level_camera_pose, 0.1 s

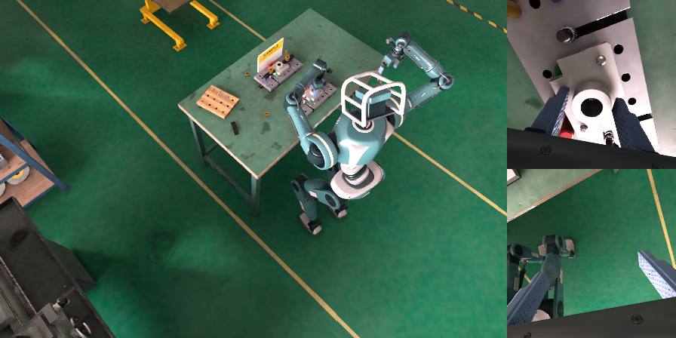R 741 1402 1301, 0 100 0, 85 0 53, 110. L 365 1594 1315, 0 100 0, 21 0 -98, 54. Base. Camera 1668, 0 90 44, 100 0 0
R685850575500600500585500553110 L591899579500600500521500402054 B500500500

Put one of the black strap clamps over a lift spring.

L591897579500600500521500402054
